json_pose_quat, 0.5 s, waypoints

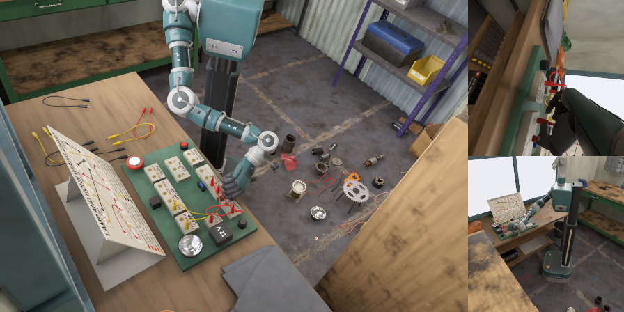R 509 132 841, 16 -75 -64, 98 21 0, 9, tips 18 30 106, 18 64 107, 6 43 74, -10 40 66, -21 39 60. Base. Camera 1211 182 1791, -67 -3 -74, -19 97 14
{"arm": {"position": [0.509, 0.132, 0.841], "rotation": [0.329, 0.571, 0.704, -0.265], "gripper": 0.009, "thumb": [0.018, 0.030, 0.106], "index": [0.018, 0.064, 0.107], "middle": [0.006, 0.043, 0.074], "ring": [-0.010, 0.040, 0.066], "little": [-0.021, 0.039, 0.060]}, "base": [0.000, 0.000, 0.000]}

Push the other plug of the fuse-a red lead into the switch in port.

{"arm": {"position": [0.511, 0.120, 0.839], "thumb": [0.017, 0.030, 0.106], "middle": [0.006, 0.044, 0.074], "little": [-0.021, 0.039, 0.059]}}
